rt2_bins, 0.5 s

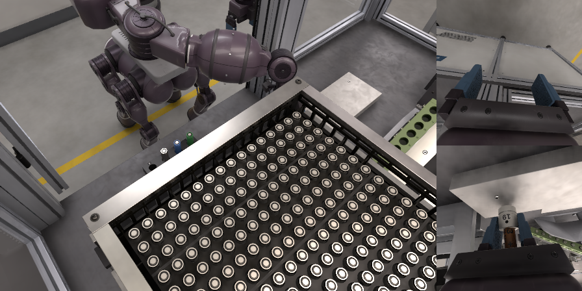R 896 -29 77, 50 1 -86, 0 100 1, 31. L 516 120 109, 0 0 -100, 0 100 0, 94. Camera 1160 -542 744, -43 37 -82, 64 77 2

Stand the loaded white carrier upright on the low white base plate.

0 129 128 128 128 128 128 255 128 128 128 128 128 128 0
